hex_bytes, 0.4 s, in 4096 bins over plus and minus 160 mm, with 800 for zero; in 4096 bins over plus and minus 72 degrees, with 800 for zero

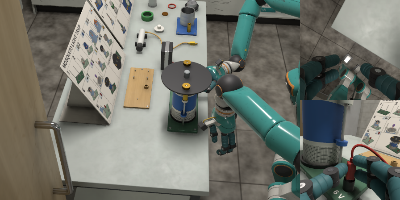R 177 1091 1211, -81 1 -59, -58 -19 79, 7, tips 0 -12 145, 12 12 146, -12 13 147. L 219 989 833, 0 100 0, -40 0 92, 30, tips 0 24 145, 12 -23 146, -12 -23 146. Base. Camera 1140, 1 69 72, 100 -1 0

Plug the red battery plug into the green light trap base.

86F815659800800800B7180078080B80086D80A80087E812800800800800800800C3C800800800800800800800800800800800800
